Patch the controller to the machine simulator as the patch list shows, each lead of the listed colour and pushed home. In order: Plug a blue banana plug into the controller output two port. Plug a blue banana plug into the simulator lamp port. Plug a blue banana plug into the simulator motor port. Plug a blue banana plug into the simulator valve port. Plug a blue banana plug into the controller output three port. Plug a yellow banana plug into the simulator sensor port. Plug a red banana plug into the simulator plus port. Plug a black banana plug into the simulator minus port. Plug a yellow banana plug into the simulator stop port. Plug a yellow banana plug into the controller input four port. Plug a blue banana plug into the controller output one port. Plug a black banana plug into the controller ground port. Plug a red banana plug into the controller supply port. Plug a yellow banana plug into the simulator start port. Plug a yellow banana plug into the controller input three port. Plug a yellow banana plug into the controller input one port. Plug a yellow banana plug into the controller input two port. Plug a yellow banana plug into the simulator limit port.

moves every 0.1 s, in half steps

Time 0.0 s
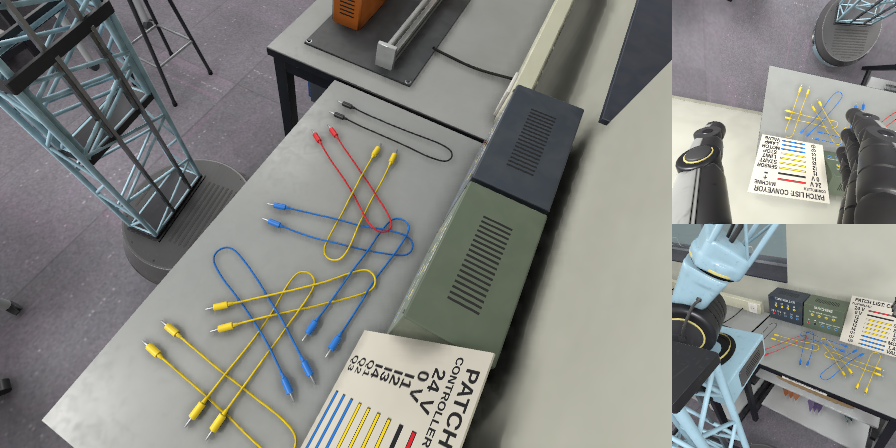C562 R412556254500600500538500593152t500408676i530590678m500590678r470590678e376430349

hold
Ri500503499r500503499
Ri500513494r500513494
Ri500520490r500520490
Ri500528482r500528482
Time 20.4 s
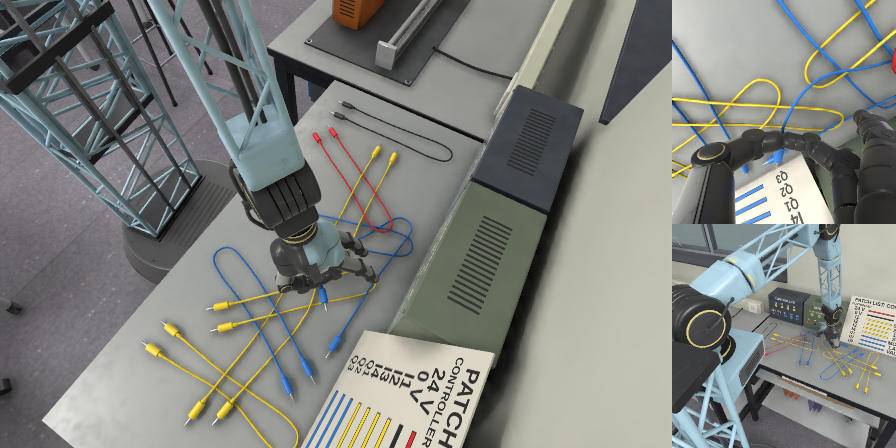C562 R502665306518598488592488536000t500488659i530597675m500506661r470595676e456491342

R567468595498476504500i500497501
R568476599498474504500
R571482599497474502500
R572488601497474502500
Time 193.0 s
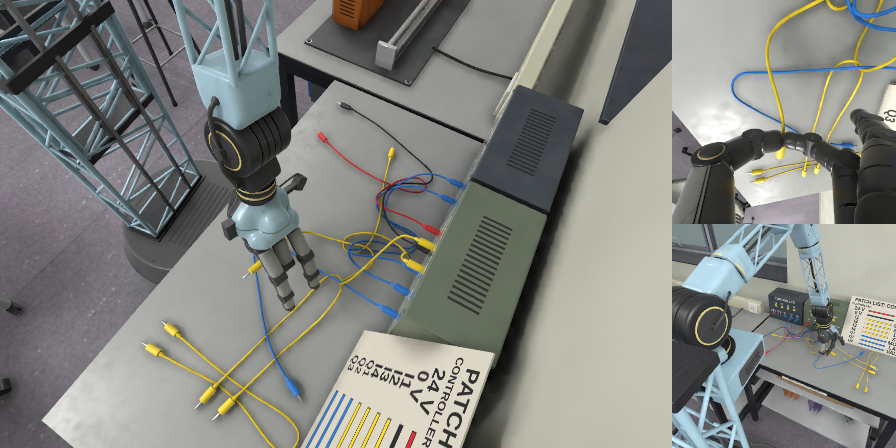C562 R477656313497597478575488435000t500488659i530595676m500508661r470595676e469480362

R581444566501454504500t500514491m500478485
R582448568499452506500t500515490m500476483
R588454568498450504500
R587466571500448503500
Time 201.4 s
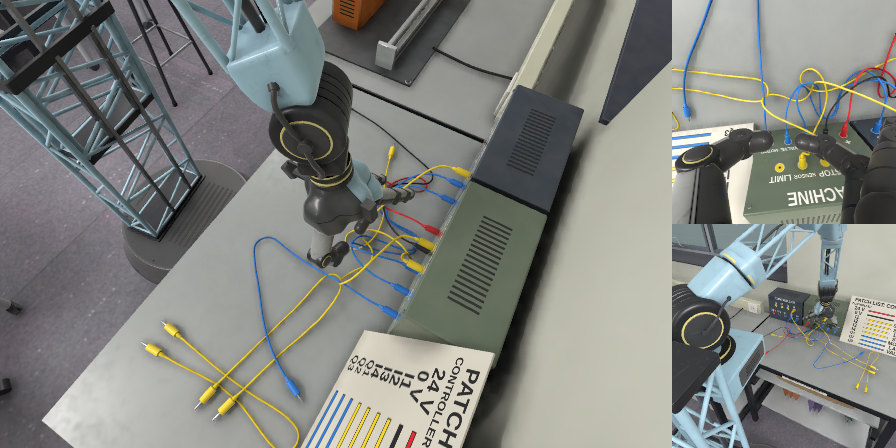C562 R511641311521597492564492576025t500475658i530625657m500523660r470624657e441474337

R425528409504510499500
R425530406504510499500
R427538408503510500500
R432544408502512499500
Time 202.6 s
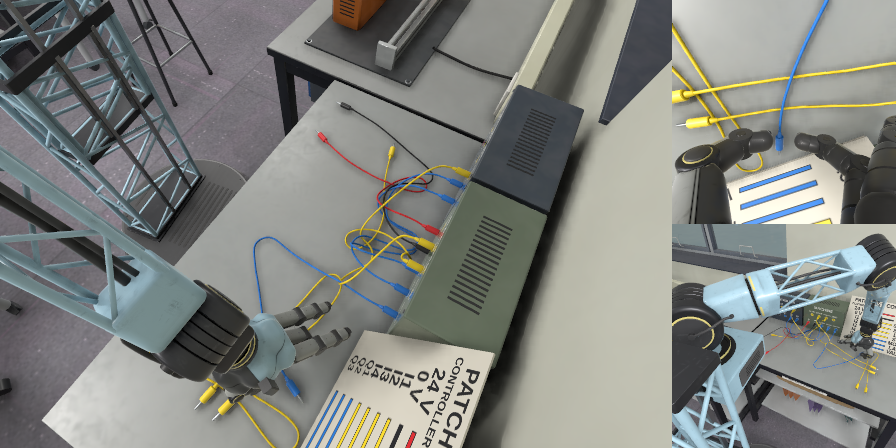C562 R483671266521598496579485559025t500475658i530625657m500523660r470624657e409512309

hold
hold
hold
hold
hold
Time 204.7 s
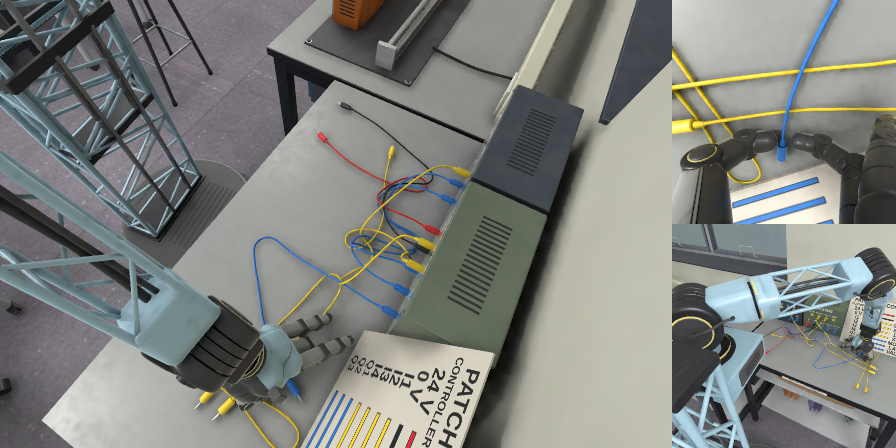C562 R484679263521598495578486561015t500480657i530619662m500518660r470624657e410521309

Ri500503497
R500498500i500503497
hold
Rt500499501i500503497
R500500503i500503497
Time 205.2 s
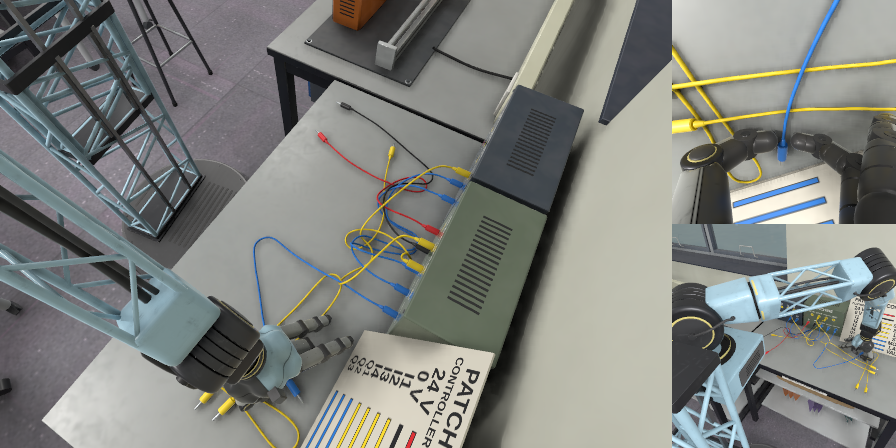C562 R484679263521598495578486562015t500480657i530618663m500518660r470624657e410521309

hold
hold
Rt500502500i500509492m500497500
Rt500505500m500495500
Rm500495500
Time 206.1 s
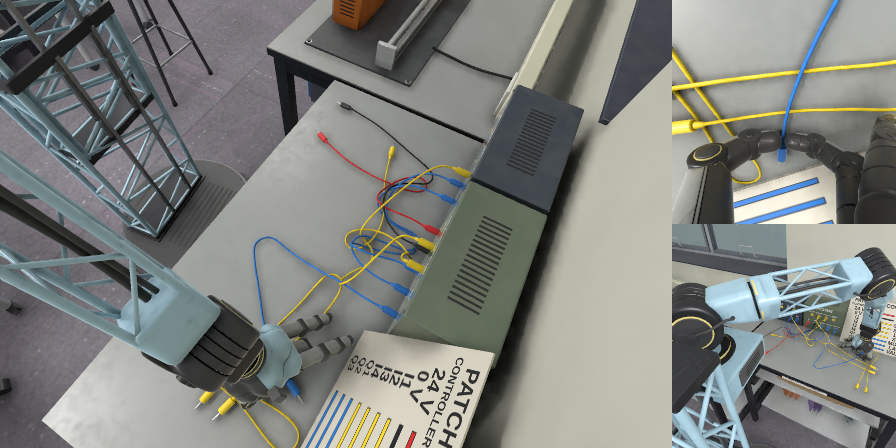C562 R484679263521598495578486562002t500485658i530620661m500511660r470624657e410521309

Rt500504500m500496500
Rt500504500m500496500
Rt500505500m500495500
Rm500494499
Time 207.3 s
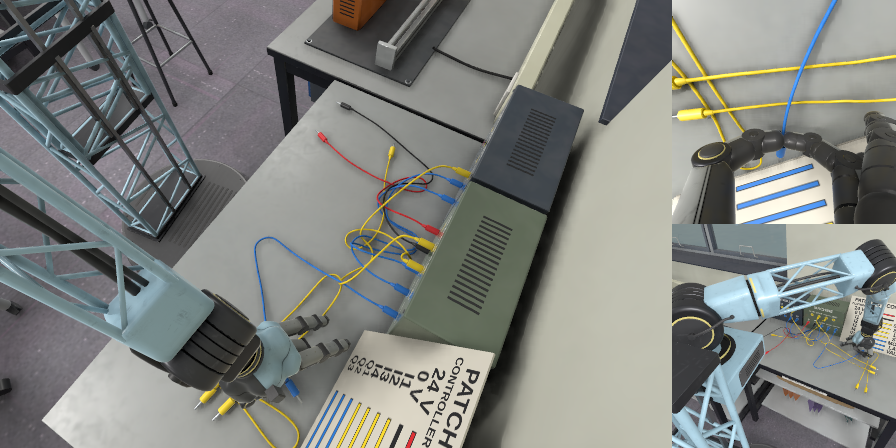C562 R485673263522598495578486562000t500488659i530608669m500508662r470611668e410516309

Ri500493504m500487492r500492505
Rr500492505
Ri500497502r500492505
Ri500497501r500494503
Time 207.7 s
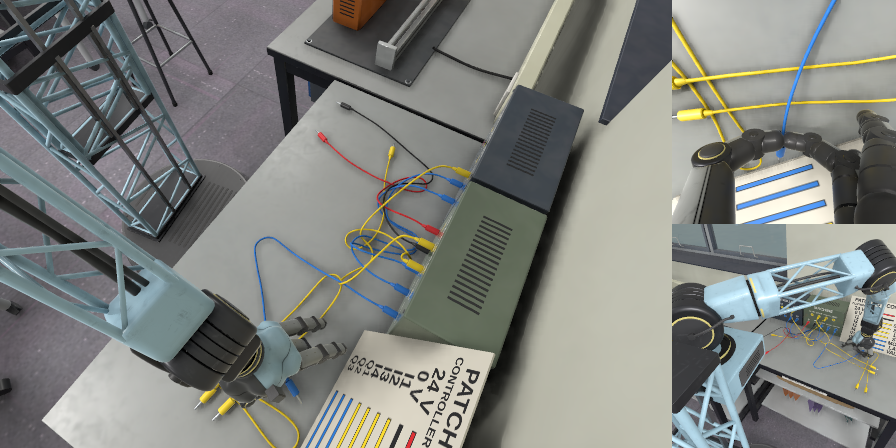C562 R485673263521598495578486562000t500488659i530602673m500508662r470601674e410516309

Ri500497501
R501498502i500499500
R508486517499498498500i500497501r500497501
R517474535497496500500i500496502
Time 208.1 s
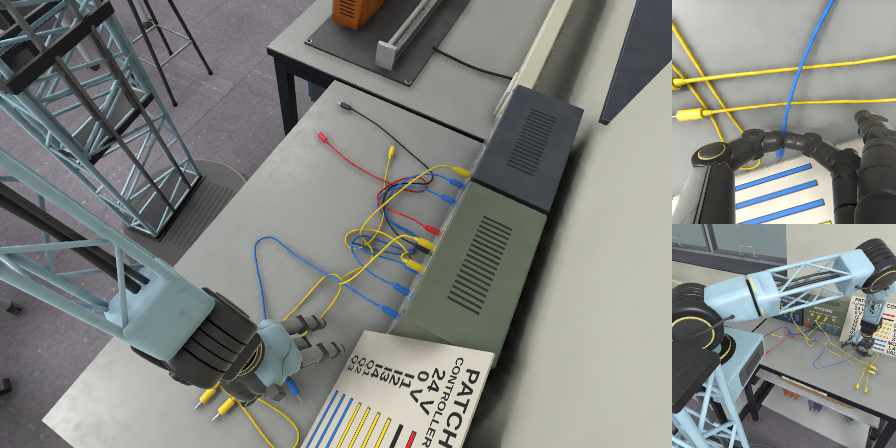C562 R485672264522597495577486562000t500488659i530599674m500508662r470597675e410514309

R528460554497494500500r500497501
R536450568497494500500i500497501
R541444580497494500500
R542442589496494501500
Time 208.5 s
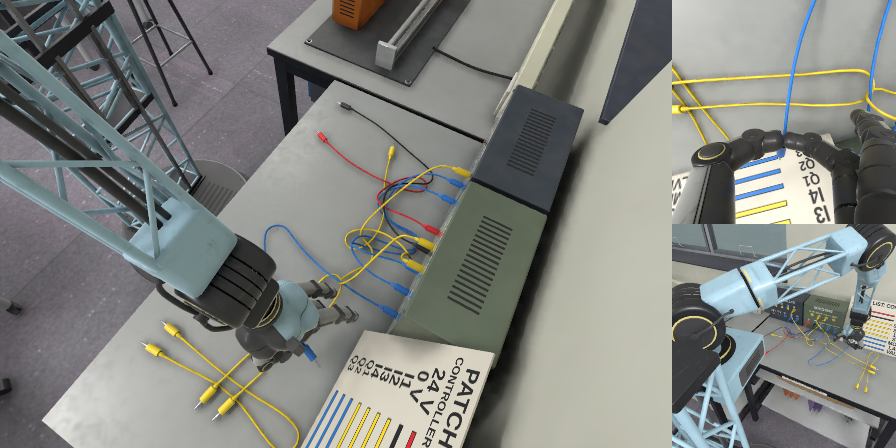C562 R493662278523597493574487566000t500488659i530595676m500508662r470594676e420499315

R545444592496492501500t500509494m500486491
R546448594497492500500t500510493m500484490
R546454594496492498500t500510494i500499500m500485491
R547460595494492499500t500508495m500487492r500499500
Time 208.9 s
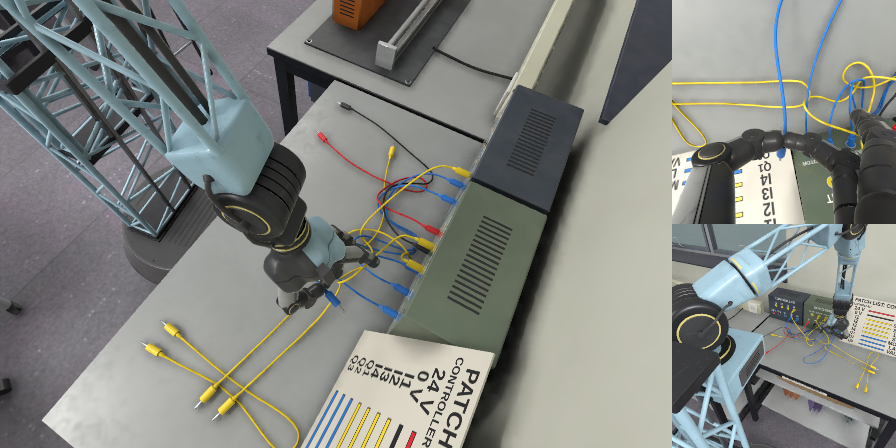C562 R503650299525596491570489570000t500488659i530594676m500508662r470594676e435482329

R551464600496492501500
R551468600497492500500t500509494i500501500m500486491r500501500
R547476595496490498500t500508495m500487492r500501500
R545484595494490499500
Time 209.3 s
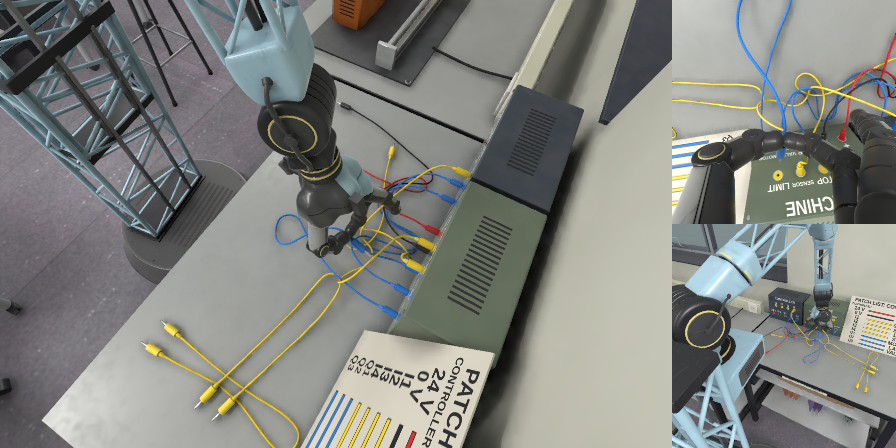C562 R513644320526596489565491575000t500488659i530595676m500508662r470595676e452472348

R547488595496492501500
R549492597496492501500t500509494
R549494594494492499500
R553494593495492497500m500486491
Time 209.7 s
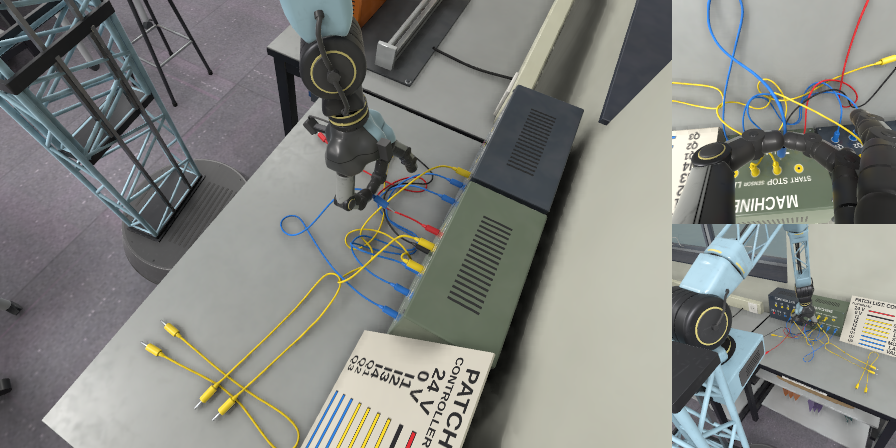C562 R524642341527595487560493579000t500488659i530595676m500508662r470595676e467468370

R557498595496490498500
R560504595494490499500t500508495m500487492
R562514594493490498500
R563522593493490498500t500509494m500486491
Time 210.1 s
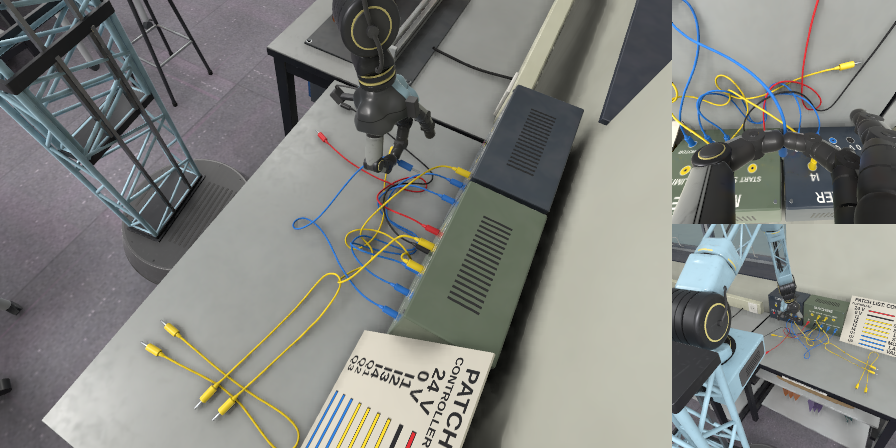C562 R537643362530594486554495584000t500488659i530595676m500508662r470595676e478470393

R566536586495488497500t500510493m500484490
R564552574495488497500t500509494i500499500m500486491r500499500
R568564556493490495500t500510493m500484490
R574572541493490495500t500512492m500482488
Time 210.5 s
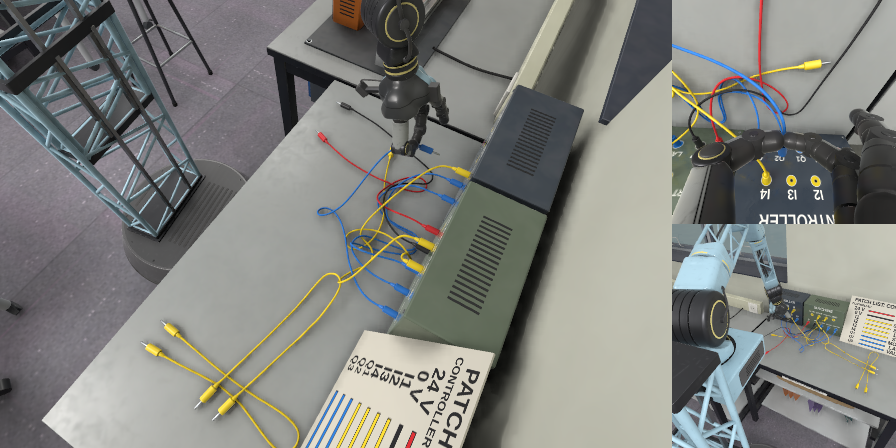C562 R552653378533593485547497588000t500488659i530594676m500508662r470594677e488482411

R571572518493490495500t500513491i500501500m500480486r500501500
R563562493496490495500t500514490m500478484
R552546485496492495500t500516489m500476483
R538532483
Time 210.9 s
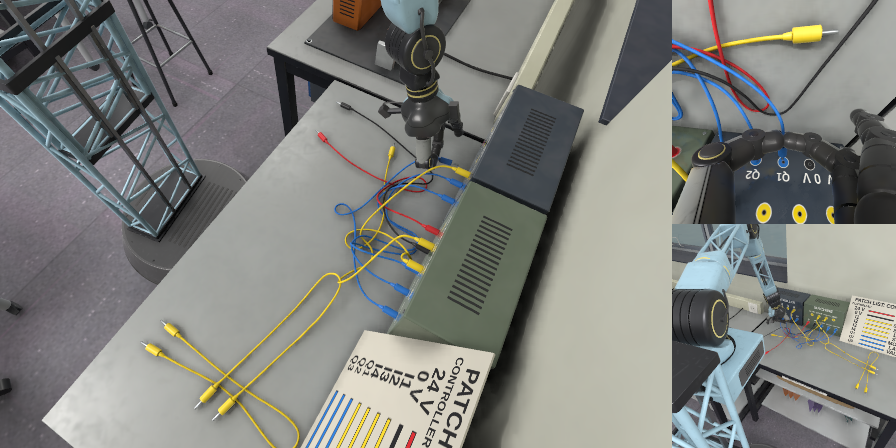C562 R565666379536592484541500591000t500488659i530595676m500507661r470595676e494500412

R523518490499498498500
R508506494499498498500
Rt500513492i500498501m500481487r500499500
Rt500509494i500497501m500486491r500497501
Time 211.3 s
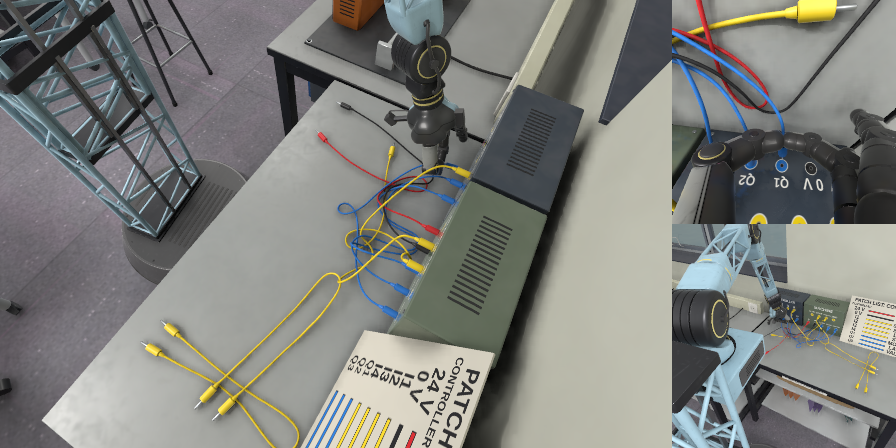C562 R569669378537591484540500592000t500489659i530595676m500507661r470594677e494503411

Ri500498501m500487492r500498501
Rt500508494
Rt500508495i500501499m500487492r500501500
Rr500501499
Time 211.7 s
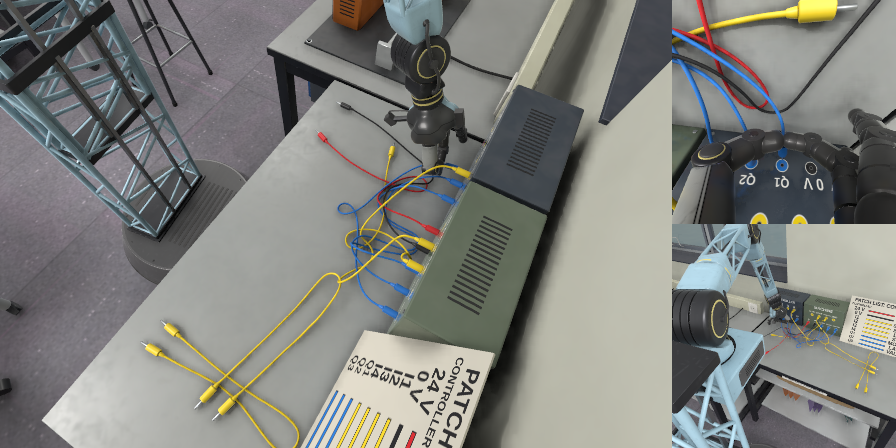C562 R569669378537591484540500592000t500488659i530593677m500508661r470593677e494503411

hold
Ri500501500r500501499
Ri500501500
hold
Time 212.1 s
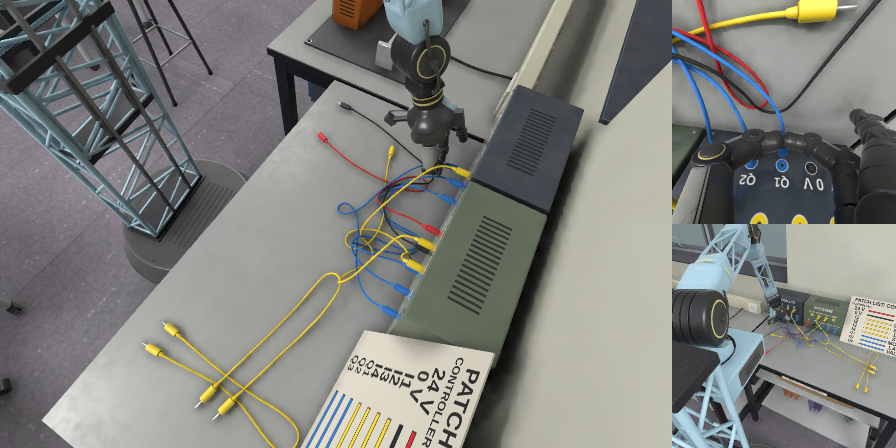C562 R569669378537591484540500592000t500488659i530594676m500508662r470594676e494503411

hold
R503498498
R508496497
R508494497
R508494497
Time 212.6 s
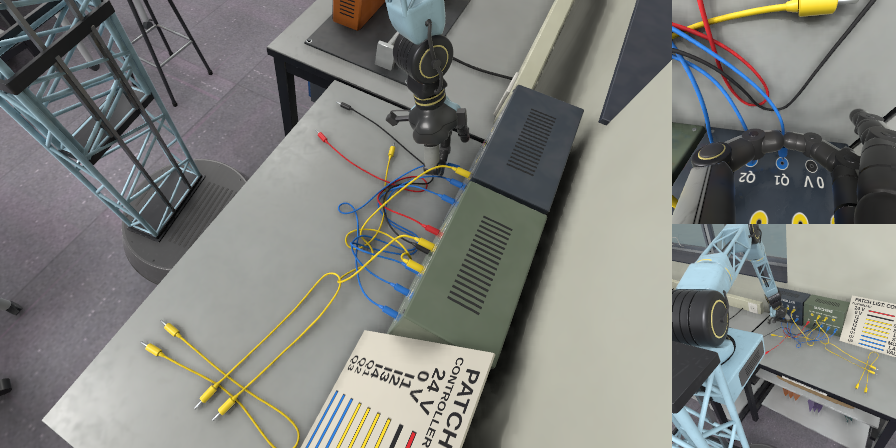C562 R570668377537591484540500592000t500488659i530594676m500508662r470594676e494503410

R506494498
hold
hold
hold
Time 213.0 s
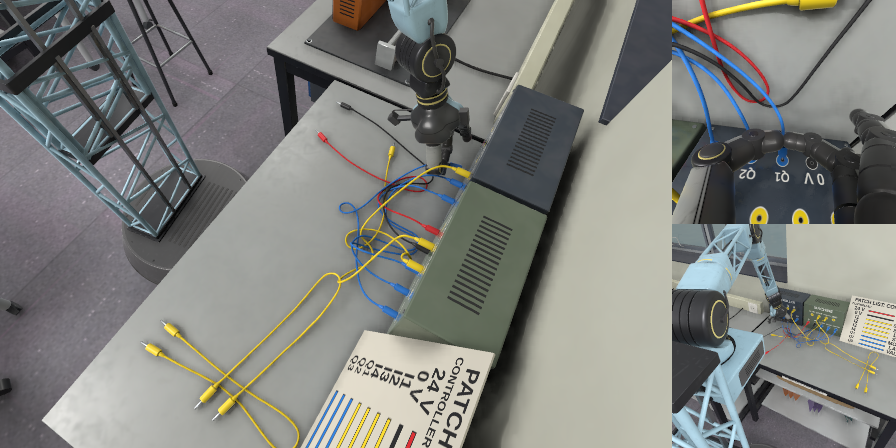C562 R571668377537591484540500592000t500488659i530594676m500508662r470594676e494503410

hold
hold
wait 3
R502498499
R503498498
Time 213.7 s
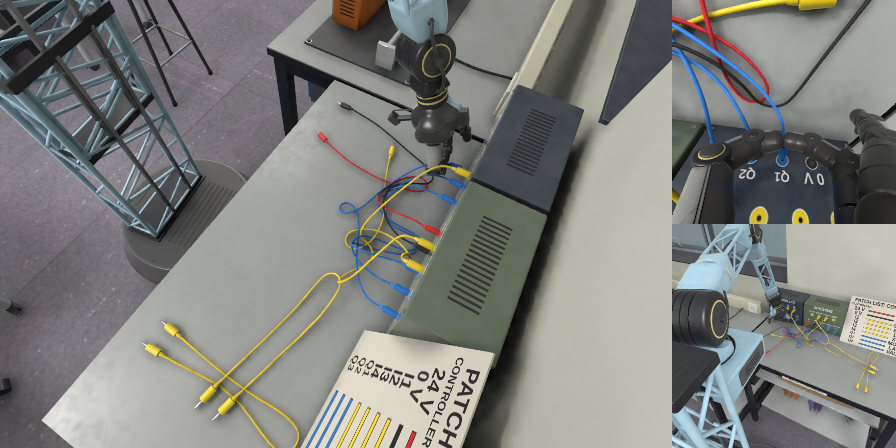C562 R571668377537591484540500592000t500488659i530594676m500508662r470594676e494503410

R508500497
R509502498
R508500501
R508498504
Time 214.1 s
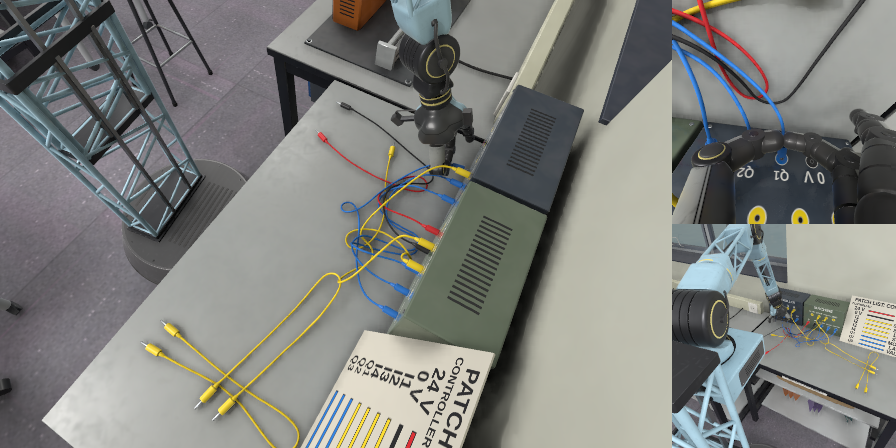C562 R573668377537591484540500592000t500488659i530594676m500508661r470594676e494503409

R509496505
R509496505t500509494m500486491
R510498500t500511493m500484490r500501500
R512498496t500512492m500481488
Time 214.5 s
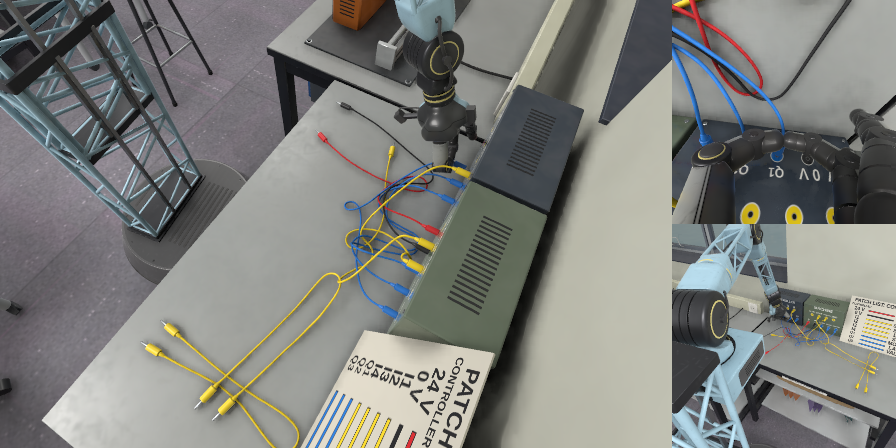C562 R575667378537591484540500592000t500488659i530594676m500508661r470594676e494504409

R511500491t500514491m500479486
R510500490t500515490m500477484
R513500490t500516489m500476483
R515500493
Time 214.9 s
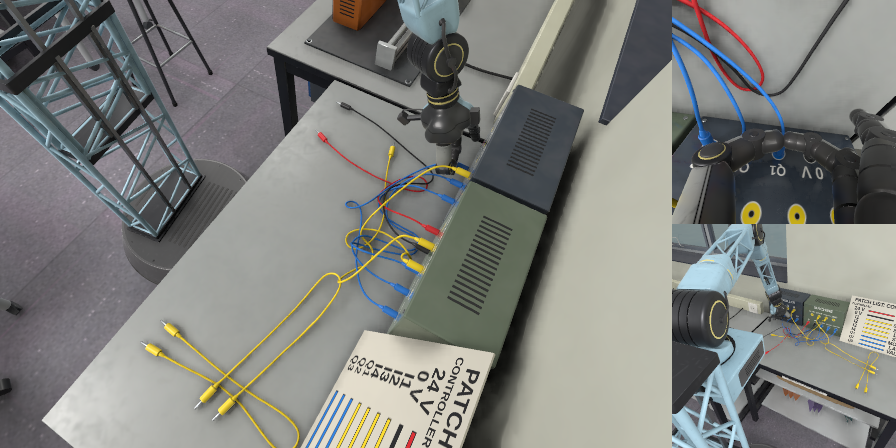C562 R576667376537591484540500592000t500489659i530594676m500508661r470595676e494505407

R515498493
R511498494
R509498495
hold
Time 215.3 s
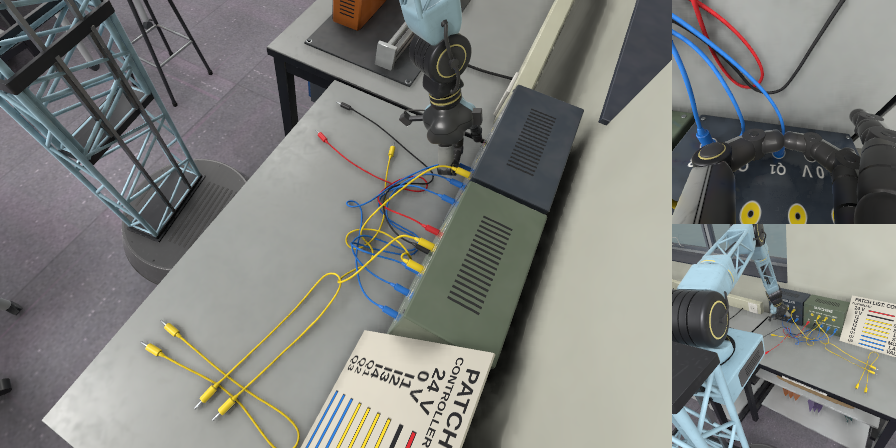C562 R577667376537591484540500592000t500489659i530594676m500508661r470595676e494505406

hold
R506500498t500514490i500501499m500477484r500501500
R503498498t500506494i500511495m500488490r500510495
R503492498t500494498i500520489m500505497r500523486
R505484496t500487500i500519489m500515499r500522486
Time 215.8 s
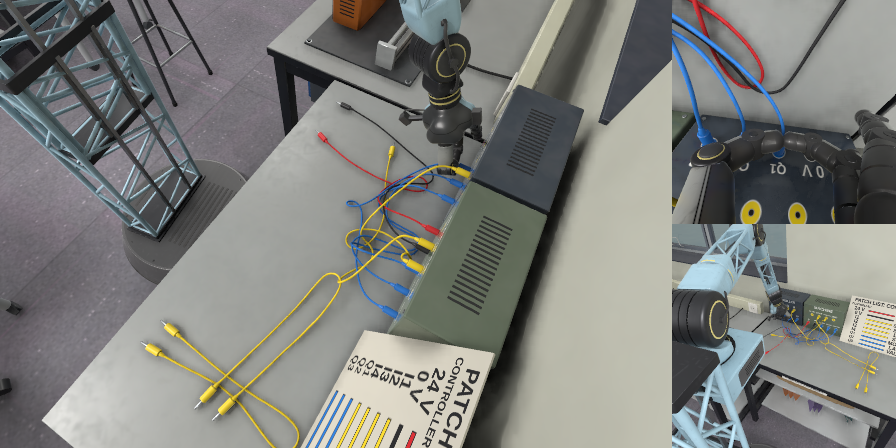C562 R577667376537591484540500592000t500488658i530604672m500508660r470604672e494504406

R505476496t500486501i500518488m500516500r500516489
R500472500t500487502i500514489r500512491
R488466507t500493500m500505501
R477458510500502500500m500501500
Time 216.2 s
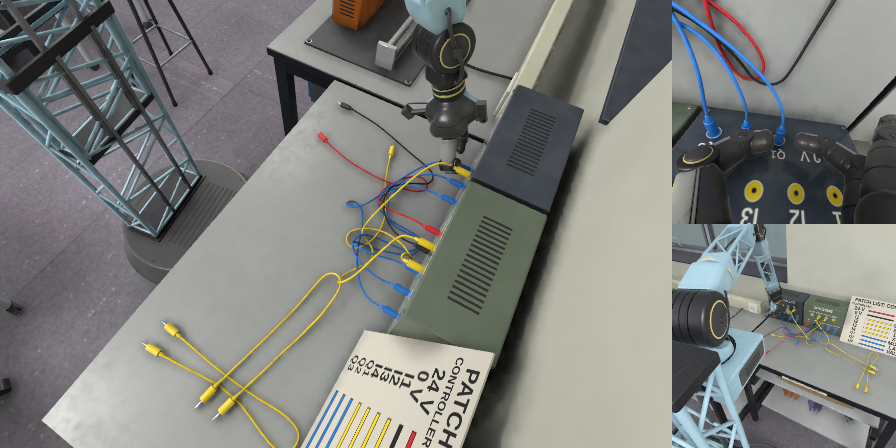C562 R577661377538591484539499592024t500476658i530621660m500523660r470623658e493499406

R470454514500512500500i500504496
R468456515501524502500t500497500
R466460527504536505500t500499500
R459458532504546505500t500501500i500503497
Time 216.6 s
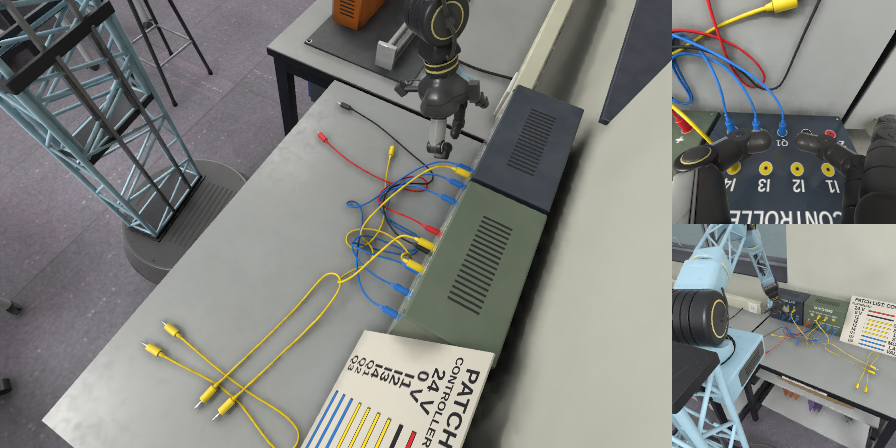C562 R570652380535592480554498584026t500473658i530621660m500523660r470625657e491489416

R454458539504552505500
R452464543505558503500
R454476542505560503500i500503497
R456484540505560503500
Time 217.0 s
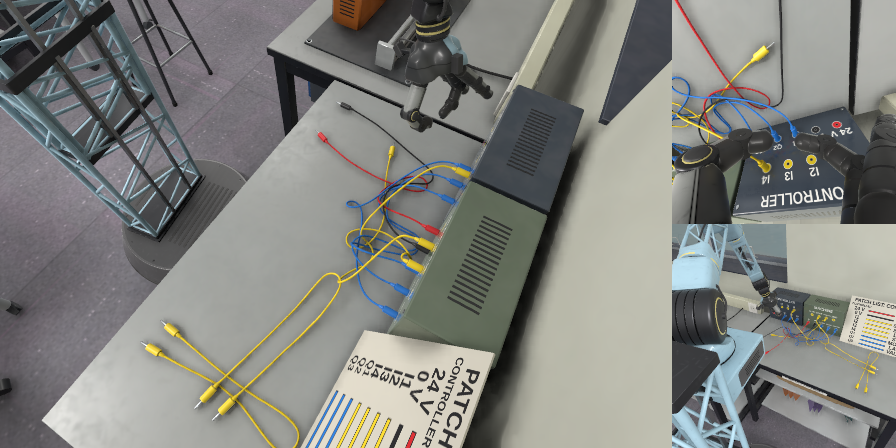C562 R560644388523593473584495555025t500474658i530620661m500523660r470625657e489481434

R457488542504560502500
R458490544504560502500i500503497
R460494542504558502500
R461498541506558501500i500503497
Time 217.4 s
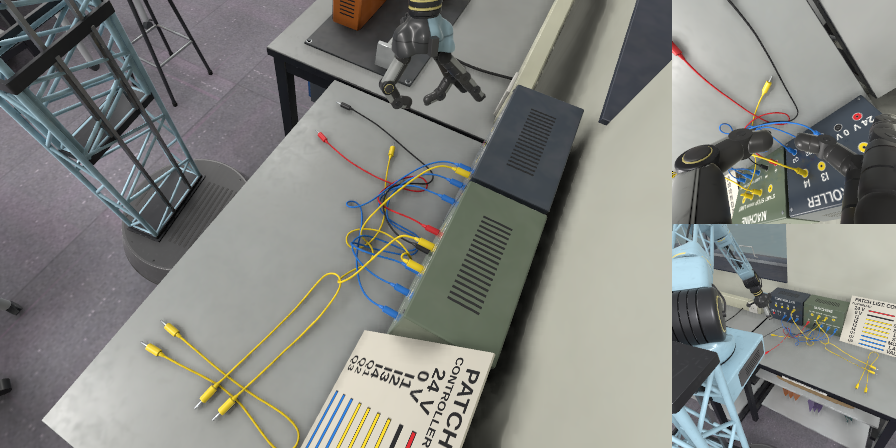C562 R550642397510595469599494513025t500475658i530618663m500523660r470625657e487480449

R460500540504558499500i500503497
R460502540504558499500i500503497
R461504541504558499500
R461508538503558498500i500505496
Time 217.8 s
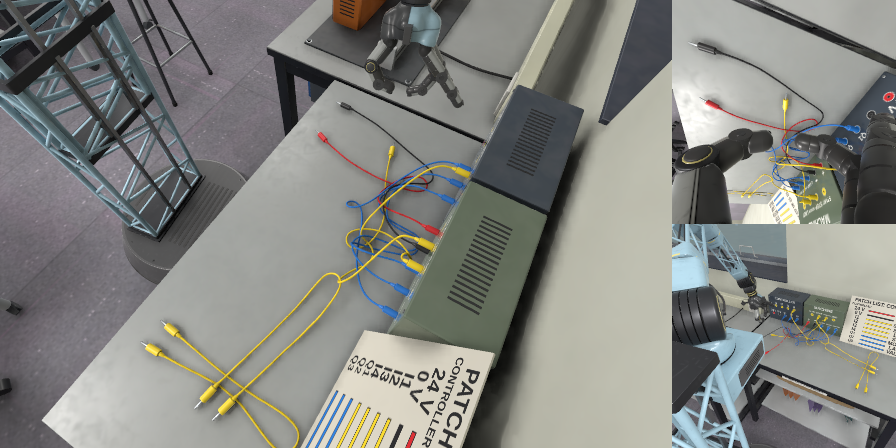C562 R541642406498596471594493468025t500475658i530616665m500523660r470625657e485481458

R462510535502558499500
R463510537502558499500
R466512537502558496500i500505496
R466516535502558496500i500505496
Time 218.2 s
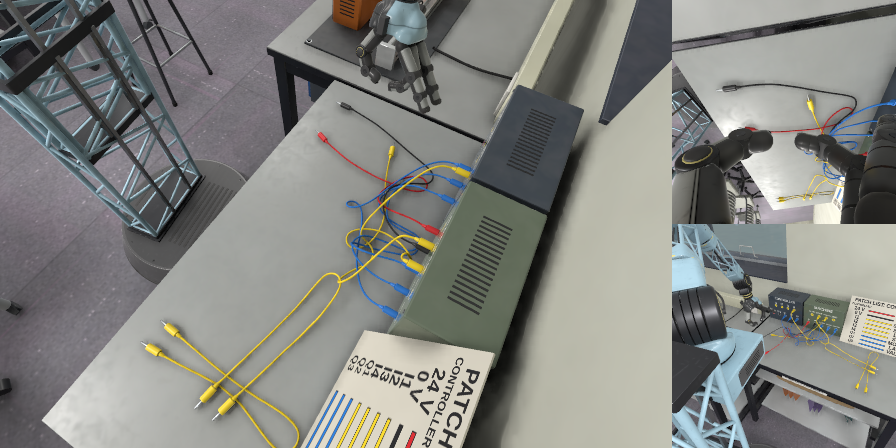C562 R533645415488596475571491430025t500475658i530621660m500523660r470625657e484483466

R466522532502558496500
R470526529502558496500
R470530529500556497500
R470534529500556497500
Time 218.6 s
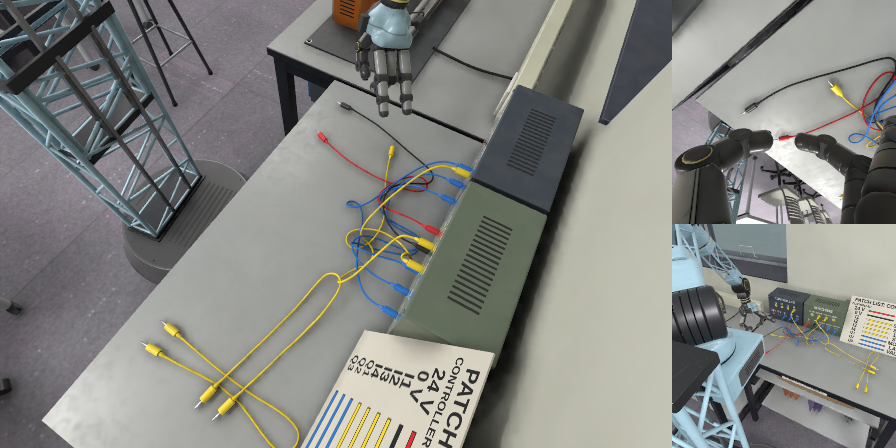C562 R526650422482597483533489406025t500475658i530625657m500523660r470625657e484488470

R471542528499558496500
R477546523499558496500
R481548518499556496500
R484550512499556496500
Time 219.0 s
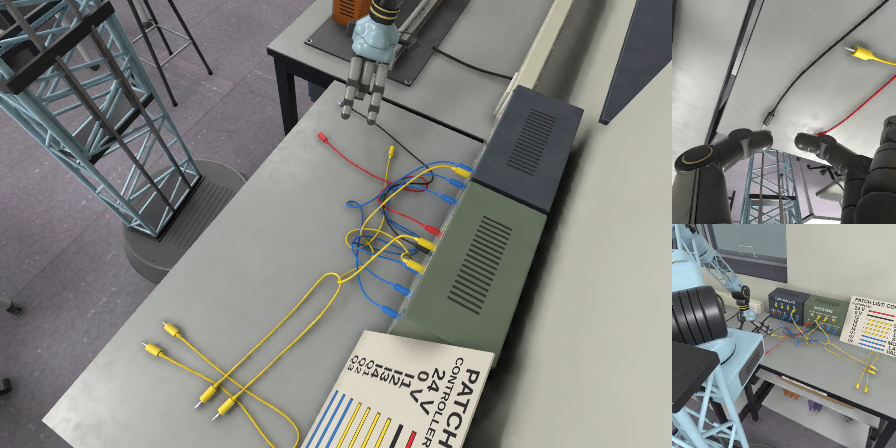C562 R521660427479597490489488401025t500475658i530625657m500523660r470625657e486495472

R491548507498552497500
R494544505498546497500
R497536502499536498500
R497526500499526498500
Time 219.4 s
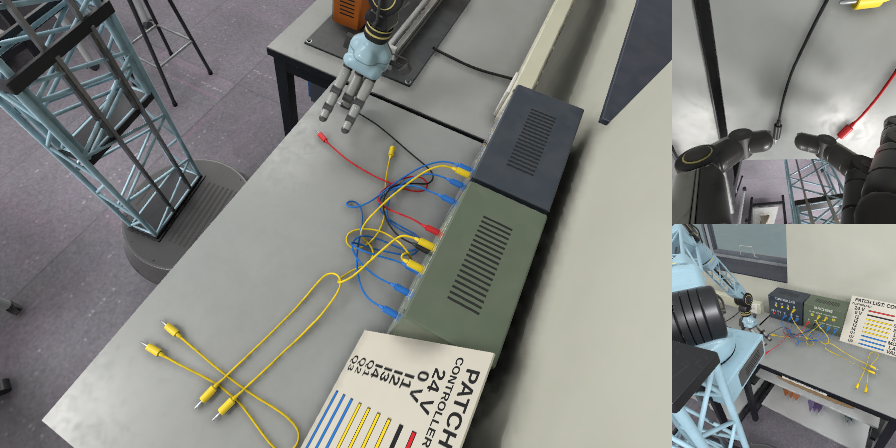C562 R519670429478597496455486412025t500475658i530625657m500523660r470625657e488504471

R497512500499514498500
R498502501502504499500
hold
hold
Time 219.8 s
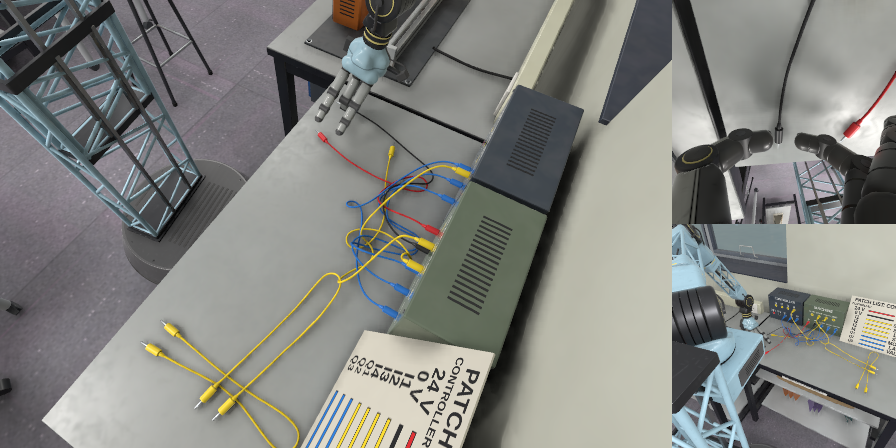C562 R519672429478598498449487415025t500475658i530625657m500523660r470625657e488505471

hold
hold
hold
R502500499t500502500m500498500
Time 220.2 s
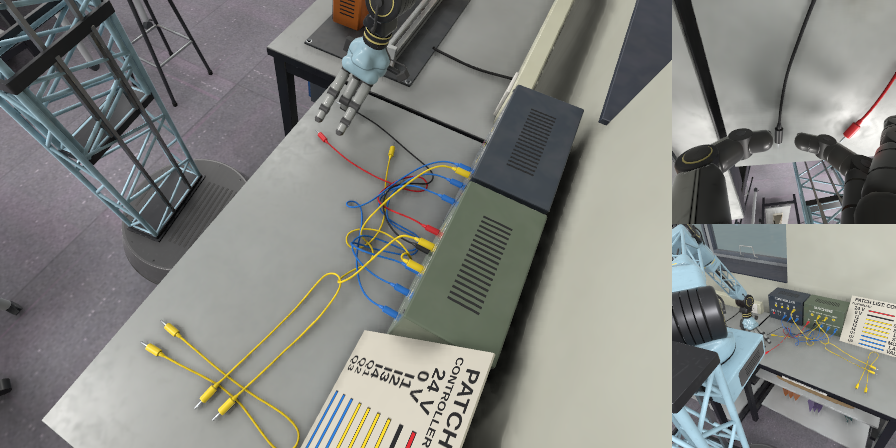C562 R519671429478598498449487415025t500475658i530625657m500523660r470625657e488505470

R503504500t500505500m500495500e497508510
R501508502t500503499i500498502m500495498r500498501e499514511
R500512503498500501500t500501500i500499500m500499500r500500499e499510506
R500512500t500502500m500499500r500501499e501512502
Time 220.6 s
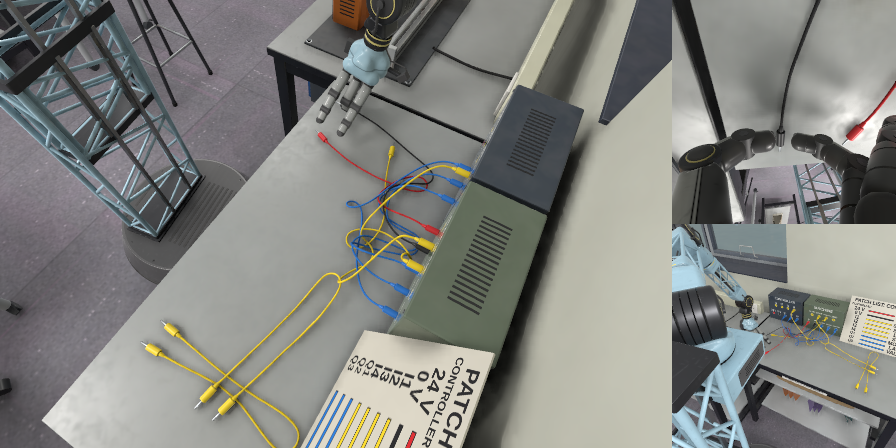C562 R519673429478597497450486415018t500478657i530623659m500519659r470623658e488507472

R500512500t500503499i500499501m500493498r500499502
R501510502t500501500i500503497m500499500r500501500
R500510500t500502499i500504496m500497499r500498501
R502510499t500500501i500504496m500503502r500500499
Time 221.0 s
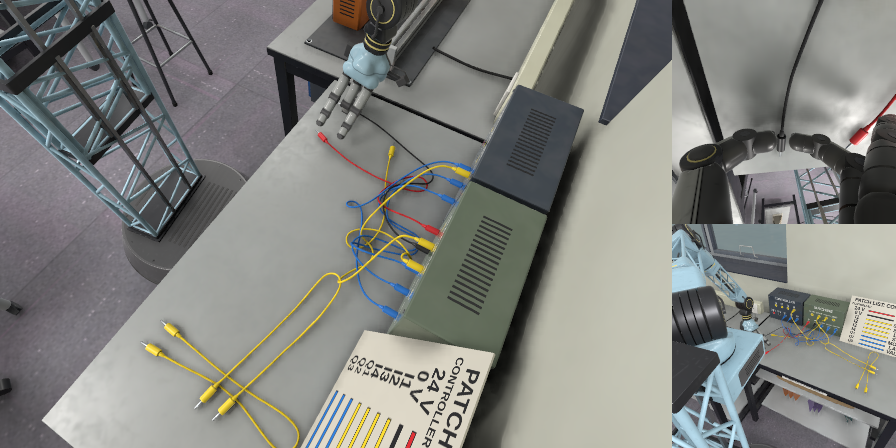C562 R519676429478597497450486415013t500479657i530620661m500516659r470622659e489510472

R500510500i500503497r500502498
R498512501i500503497
R498512501
R500510500i500503497
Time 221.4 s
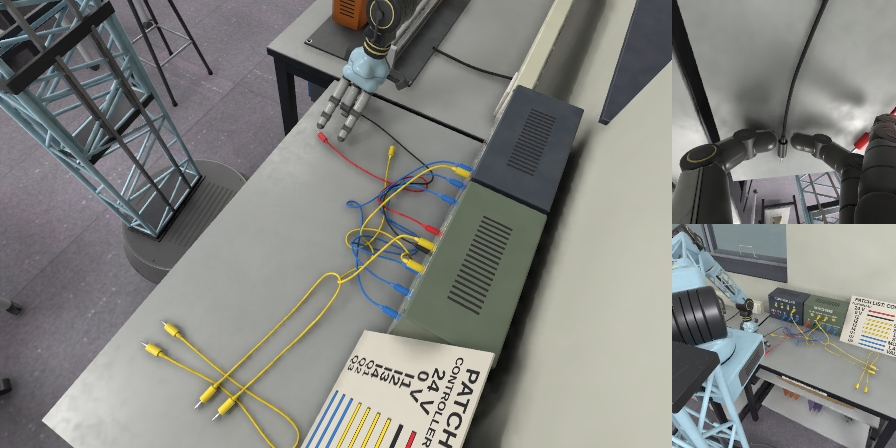C562 R519678430478597497450486415016t500479658i530619662m500518660r470623659e489512471

R499510498i500503497
R499508498i500506495
R500498500
R499498498
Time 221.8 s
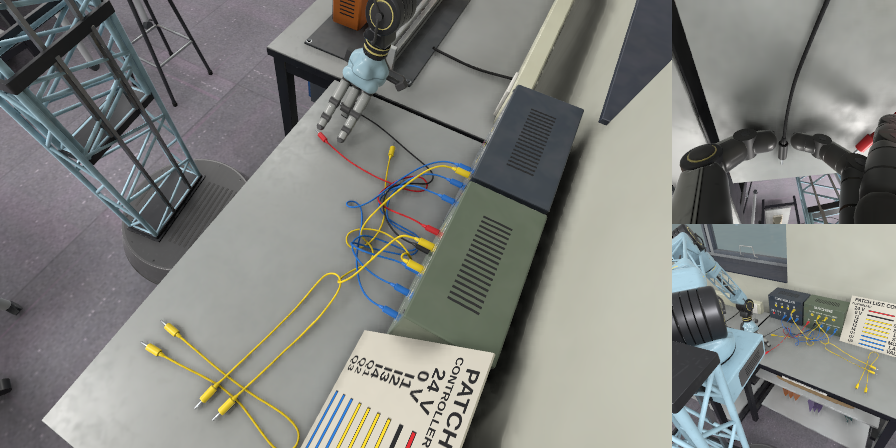C562 R519679430478598497450486415015t500479658i530623659m500518660r470623659e489512471

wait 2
R500500500
hold
Rt500502500m500498500r500502498
Rt500505500m500495500
hold
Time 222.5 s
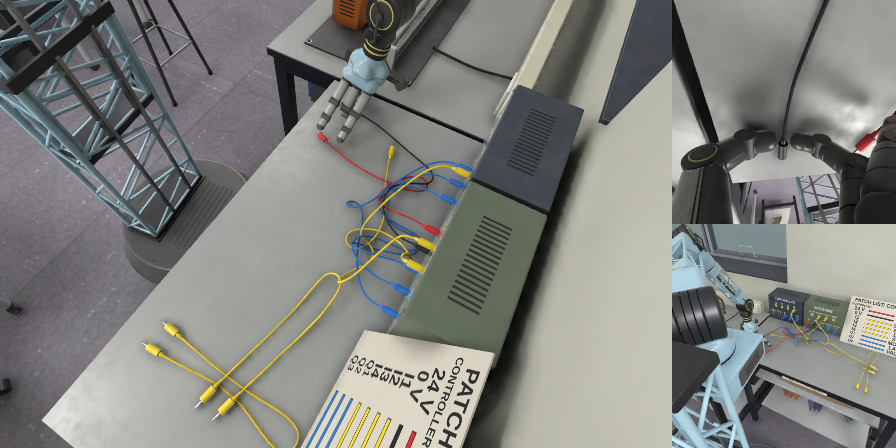C562 R519679430478597497450486415012t500481658i530624657m500517660r470623659e489512471

Rt500504500m500495500r500502498
Rt500504500m500495500
Rm500495500
Rt500504500m500495500
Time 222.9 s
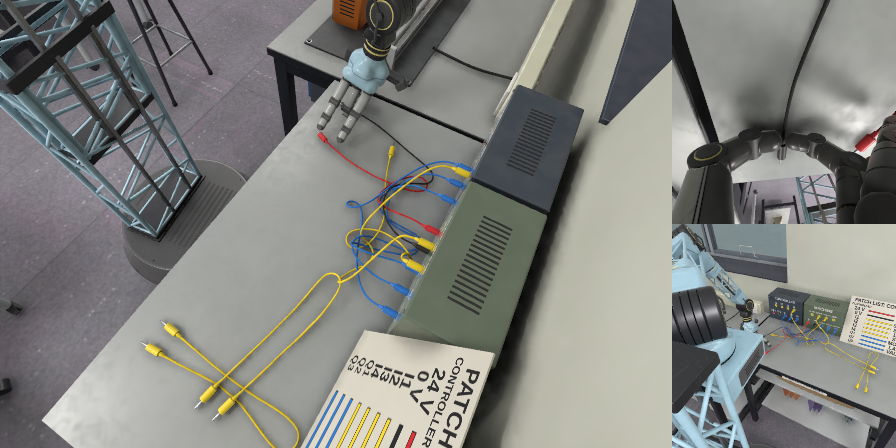C562 R519679430478597497450486415002t500485658i530624657m500511660r470622660e489512471

Rt500504500m500496500
Rt500504500m500497500
Rt500505500m500494500
Rt500505499m500494499
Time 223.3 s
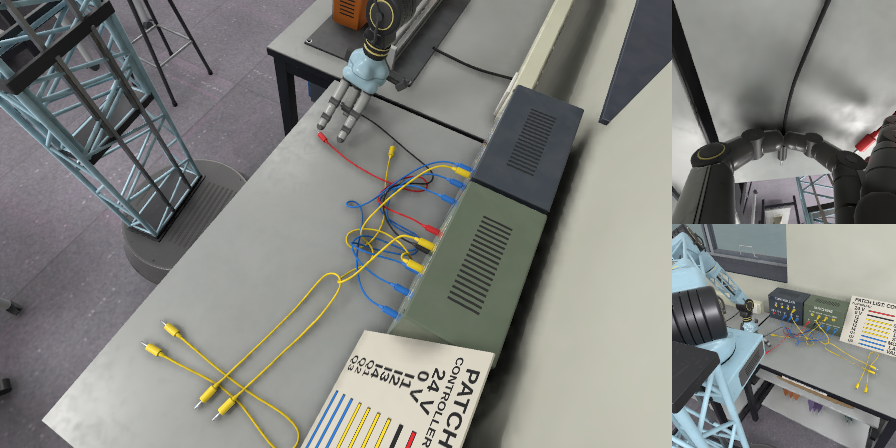C562 R519679430478597497450486415000t500488659i530624657m500509662r470622660e489512471

Rt500501499m500497498
R499498498t500507495i500498501m500488492r500501499
R499492498t500513491i500495504m500480486r500497502
R500484500t500514491i500492506m500478485r500493505
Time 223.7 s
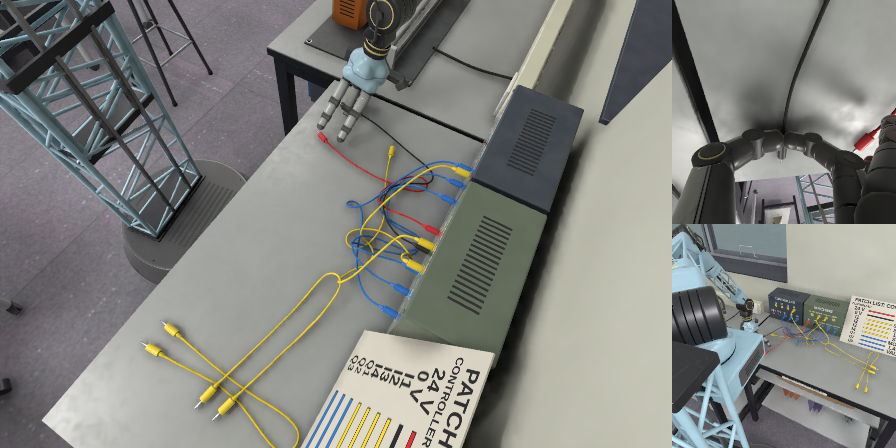C562 R519678429478597497450486415000t500488659i530622659m500508661r470620661e489512471

R500474500i500492506r500492506
R500470500i500492506r500495504
R500480500i500492505r500498501
Rt500511493i500492505m500483489r500499500
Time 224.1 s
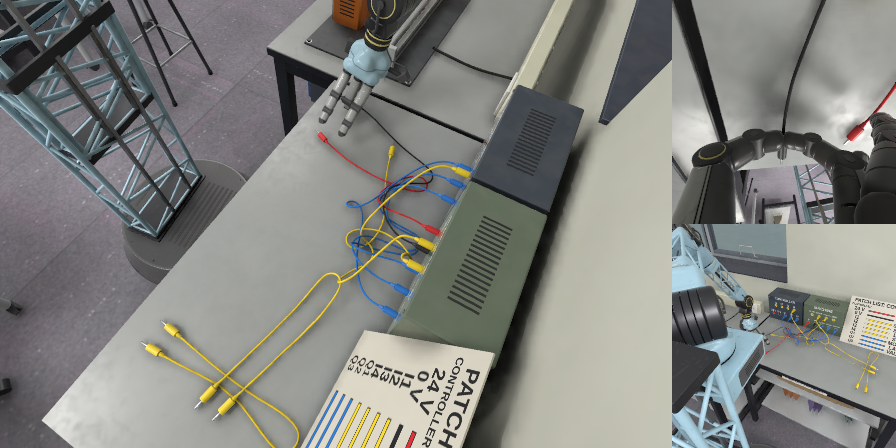C562 R519673430478598497449486415000t500489659i530613666m500507661r470608670e488507472

Rt500508495i500492505m500487492r500499501
Ri500492505
Ri500492505
Ri500492504
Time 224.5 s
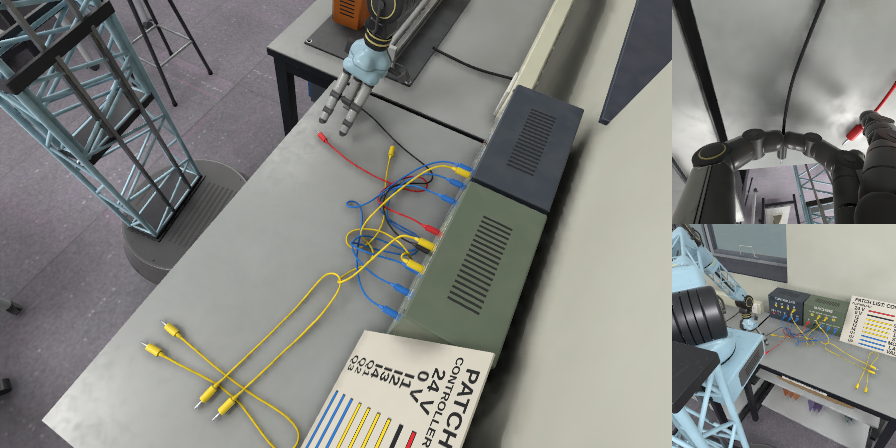C562 R519673429478597497450486415000t500489659i530603672m500508662r470605672e488507472

R505494496500494500500i500491504r500503498
R509484493500482500500
R517474489502470499500i500496502
R523468484503458500500t500509494m500486491
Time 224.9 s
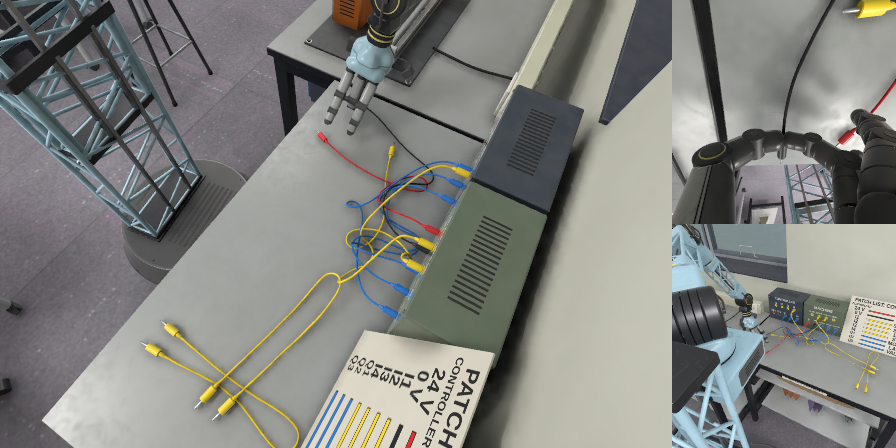C562 R521670428479598495461486409000t500489659i530595676m500508662r470605672e488505471

R529464479501450502500t500510493m500484489
R531466478501444502500t500512492m500482488
R531470478503442500500t500513491m500480486
R533474477503442500500t500514490m500478484
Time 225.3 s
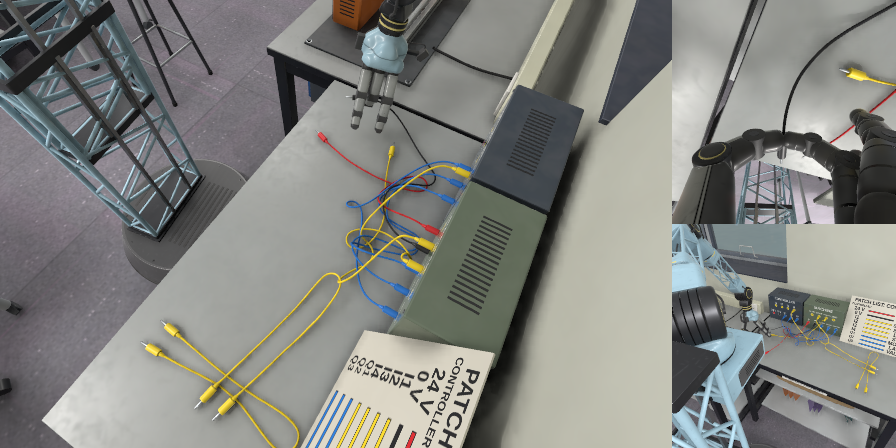C562 R528663423482598488501488401000t500489659i530594676m500508662r470605672e488499468

R533482477502442503500t500516489m500476482e502488486
R533488477502442503500m500476483e503494485
R533490477501442502500
R533490474501442502500
